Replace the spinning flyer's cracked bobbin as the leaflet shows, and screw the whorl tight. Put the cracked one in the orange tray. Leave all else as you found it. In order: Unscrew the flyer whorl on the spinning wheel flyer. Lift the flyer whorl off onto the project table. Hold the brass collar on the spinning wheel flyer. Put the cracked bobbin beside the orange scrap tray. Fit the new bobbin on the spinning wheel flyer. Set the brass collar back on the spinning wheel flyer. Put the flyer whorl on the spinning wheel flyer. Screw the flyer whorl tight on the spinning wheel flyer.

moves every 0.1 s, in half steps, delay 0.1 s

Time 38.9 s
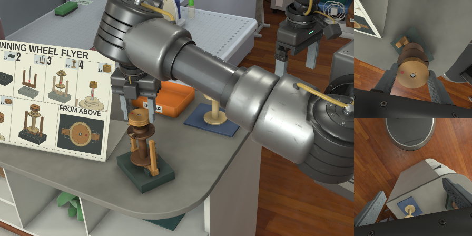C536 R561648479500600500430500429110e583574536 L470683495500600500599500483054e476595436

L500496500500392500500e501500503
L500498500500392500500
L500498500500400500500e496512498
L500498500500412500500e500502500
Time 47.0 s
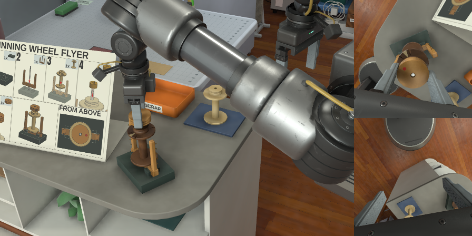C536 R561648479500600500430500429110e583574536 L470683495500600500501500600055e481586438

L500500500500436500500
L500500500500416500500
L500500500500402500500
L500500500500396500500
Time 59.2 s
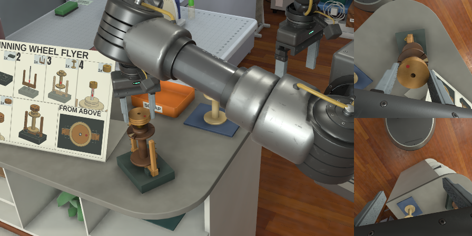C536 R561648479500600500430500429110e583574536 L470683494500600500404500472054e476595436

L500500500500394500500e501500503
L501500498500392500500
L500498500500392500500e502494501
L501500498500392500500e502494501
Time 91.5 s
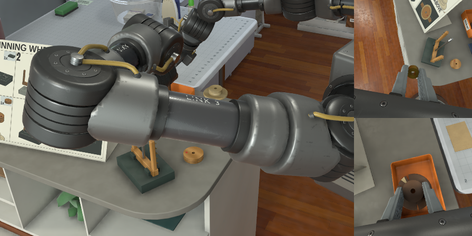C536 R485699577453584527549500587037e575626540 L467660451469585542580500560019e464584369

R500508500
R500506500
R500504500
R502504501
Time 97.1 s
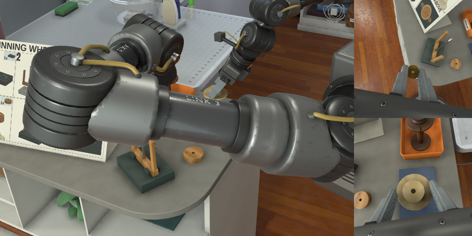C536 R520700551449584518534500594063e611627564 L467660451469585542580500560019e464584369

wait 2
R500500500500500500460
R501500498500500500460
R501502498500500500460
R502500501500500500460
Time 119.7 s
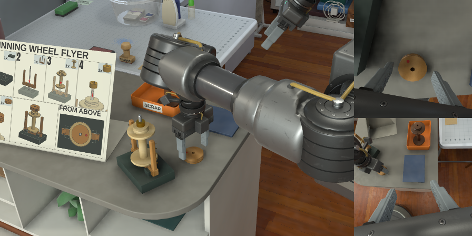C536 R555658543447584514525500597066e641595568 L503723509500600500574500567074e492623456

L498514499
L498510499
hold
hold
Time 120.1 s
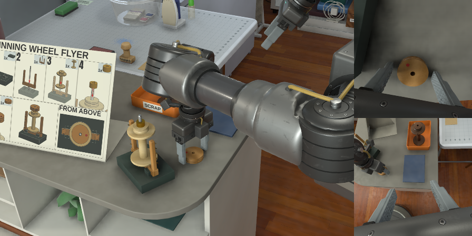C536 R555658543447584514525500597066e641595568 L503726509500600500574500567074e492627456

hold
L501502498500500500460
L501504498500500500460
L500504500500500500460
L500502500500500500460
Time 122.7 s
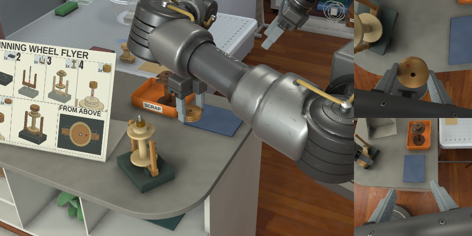C536 R555658543447584514525500597066e641595568 L501687508500600500573500569054e488600451

L463426486500488500500e491442474
L452440481500484500500e488446468
L442454477500480500500e486456468
L434474471500478500500e478474464
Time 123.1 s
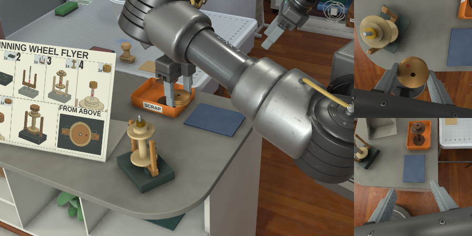C536 R555658543447584514525500597066e641595568 L492675504500600500565500576054e485589445

L427490468500476500500
L421500466500474500500
L425502467500472500500
L436502472500476500500
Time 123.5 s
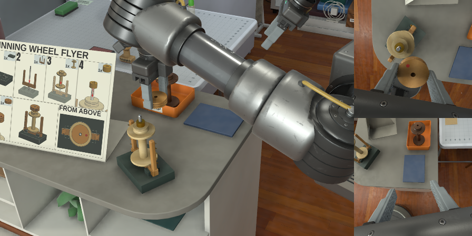C536 R555658543447584514525500597066e641595568 L479674499500600500553500585054e481588440

L451504478500482500500
L471508487
L489512495
L498512499
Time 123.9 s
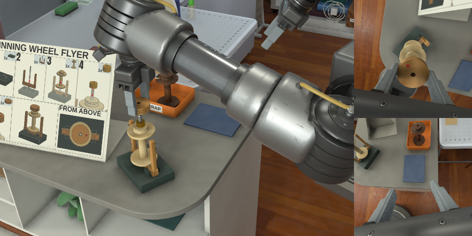C536 R555658543447584514525500597066e641595568 L470675495500600500543500590054e477590435

L500510500
L500508500
hold
hold
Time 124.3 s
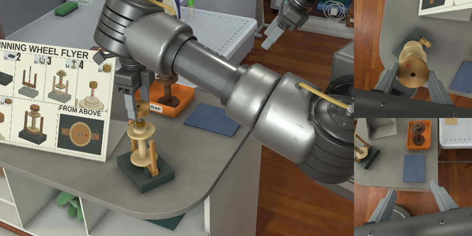C536 R555658543447584514525500597066e641595568 L470677495500600500543500590054e477592435

hold
L502504501
L500508500
L500510500
L500510500
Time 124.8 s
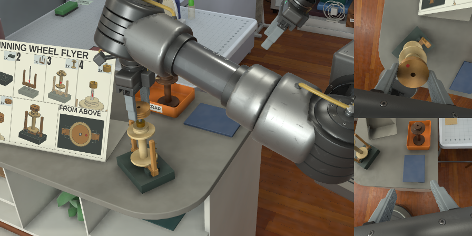C536 R555658543447584514525500597066e641595568 L470678495500600500543500590054e477592436

L500508500
L500506500
L500504500
L501504498
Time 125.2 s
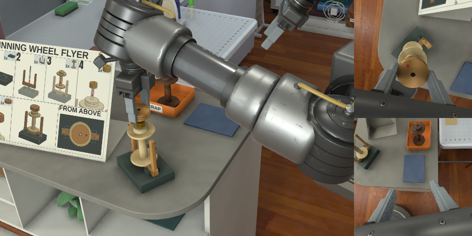C536 R555658543447584514525500597066e641595568 L470680495500600500543500590054e476594436

L501504498
L498504499
L500504500
L500504500
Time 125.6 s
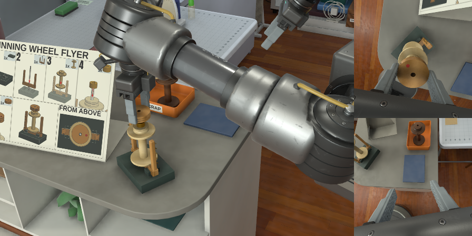C536 R555658543447584514525500597066e641595568 L470681495500600500543500590054e476594436

hold
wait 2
L501502498
L501504498
L500506500
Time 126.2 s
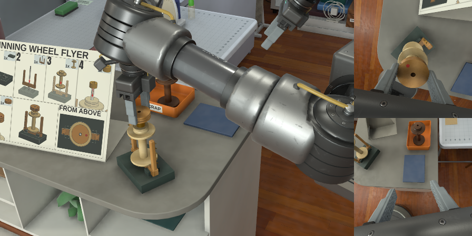C536 R555658543447584514525500597066e641595568 L470681495500600500543500590054e476595436

L500506500
L500506500
L500504500
L500504500
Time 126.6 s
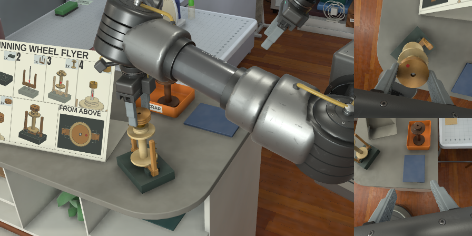C536 R555658543447584514525500597066e641595568 L470683495500600500543500590054e476596436

L500504500
hold
L500504500
hold
hold
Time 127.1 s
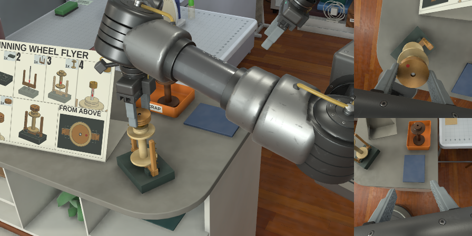C536 R555658543447584514525500597066e641595568 L470683495500600500543500590054e476596436

L500504500500508500500
L500504500500520500500e504492502
L500504500500536500500
L500504500500552500500
L500504500500568500500
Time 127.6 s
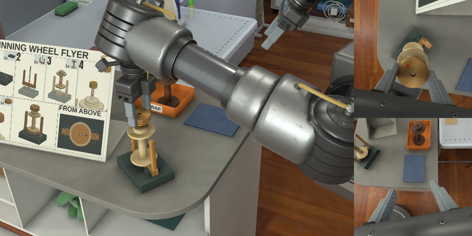C536 R555658543447584514525500597066e641595568 L470683495500600500558500582054e477594436

L500502500500580500500
L500502500500586500500e509480504
L500502500500586500500
L500502500500586500500
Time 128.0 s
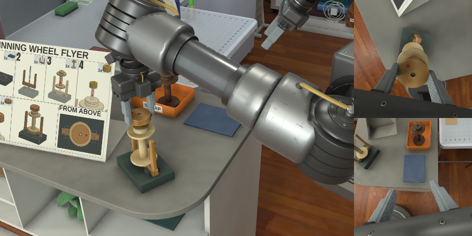C536 R555658543447584514525500597066e641595568 L470683495500600500592500540054e478591437

L500502500500586500500e502494501
L500502500500588500500
L500502500500586500500e498504499
L500502500500586500500
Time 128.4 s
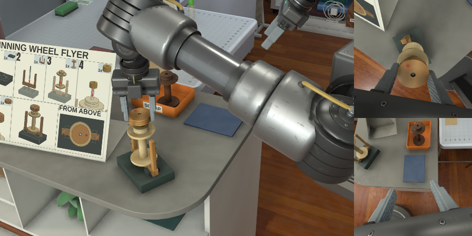C536 R555658543447584514525500597066e641595568 L470683495500600500599500489054e479589437

L500502500500586500500e499504502
L500502500500586500500
L500502500500584500500e497506501
L500502500500584500500
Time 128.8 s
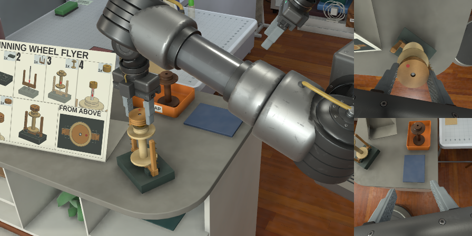C536 R555658543447584514525500597066e641595568 L471683495500600500576500435054e479589437

L501502498500584500500e496506498
L501502498500586500500
L501502498500586500500e500500500
L501502498500586500500e501500503
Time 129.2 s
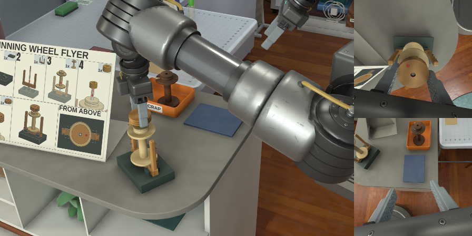C536 R555658543447584514525500597066e641595568 L471683495500600500528500404054e479589437

L501502498500586500500e499504502
L500502500500586500500e499504502
L500502500500584500500e499506502
L501502498500586500500
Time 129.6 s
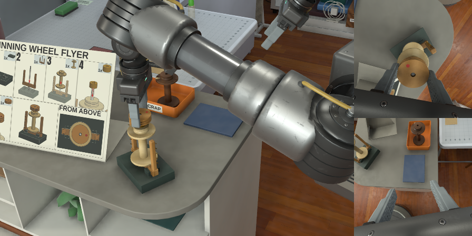C536 R555658543447584514525500597066e641595568 L471683495500600500469500405054e479589437

L501502498500586500500e502496501
L501502498500586500500e498502499
L501502498500586500500
L499502497500586500500e496506498
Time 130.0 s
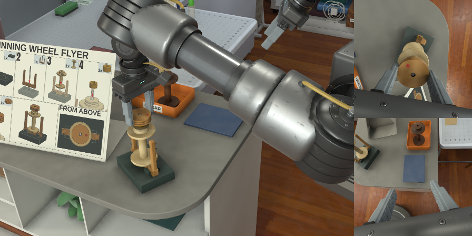C536 R555658543447584514525500597066e641595568 L471683495500600500421500438054e479589437

L500502500500586500500
L500502500500586500500e497508501
L500502500500586500500
L501502498500586500500e498502499
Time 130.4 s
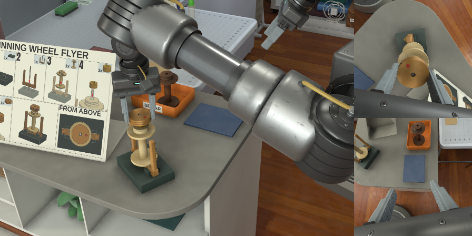C536 R555658543447584514525500597066e641595568 L470683495500600500400500501054e479590438

L501502498500584500500
L498502499500586500500e498504499
L498502499500586500500
L498502499500584500500e496508498
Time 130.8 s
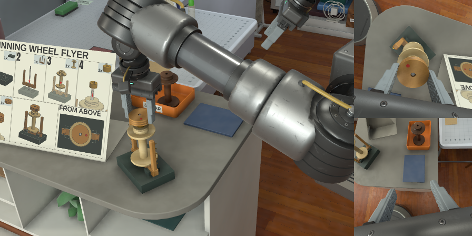C536 R555658543447584514525500597066e641595568 L470683495500600500413500550054e479589438

L500502500500586500500
L500502500500586500500
L500502500500584500500
L500502500500574500500
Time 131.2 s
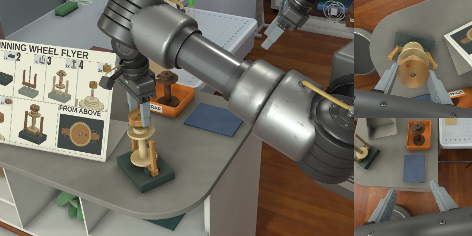C536 R555658543447584514525500597066e641595568 L470683495500600500463500593054e480588438

L498502499500564500500
L498500499500546500500
L498500499500532500500
L500500500500516500500
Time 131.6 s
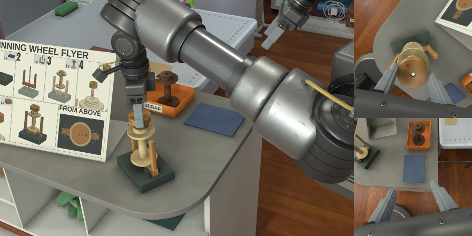C536 R555658543447584514525500597066e641595568 L470683495500600500501500600054e481586438

hold
hold
L500502500500500500515
L500502500500500500514
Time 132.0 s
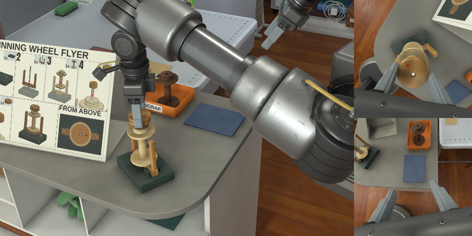C536 R555658543447584514525500597066e641595568 L470683495500600500506500600054e481585438

hold
hold
hold
L500498500
hold
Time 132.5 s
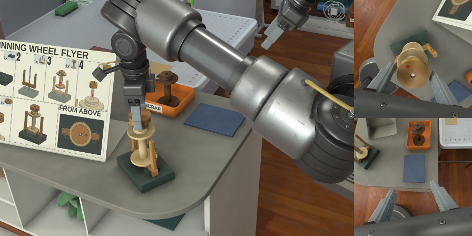C536 R555658543447584514525500597066e641595568 L470684495500600500506500600068e481586439

hold
hold
L500500500500488500500
L500500500500472500500
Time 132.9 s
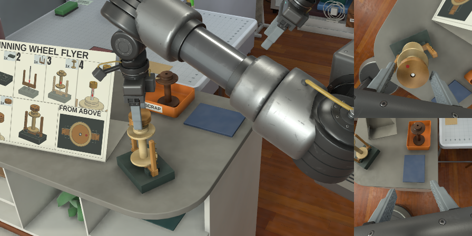C536 R555658543447584514525500597066e641595568 L470683495500600500506500600068e481586439

L500500500500450500500
L500500500500432500500
L500500500500412500500
L498500499500396500500
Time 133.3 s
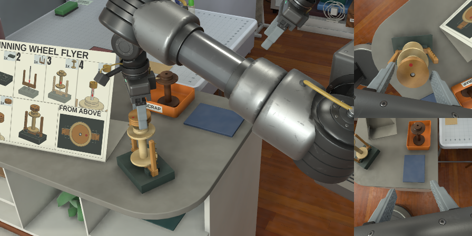C536 R555658543447584514525500597066e641595568 L470683495500600500468500595068e480588438

L501500498500388500500
L500500500500386500500
L500500500500386500500
L500500500500386500500
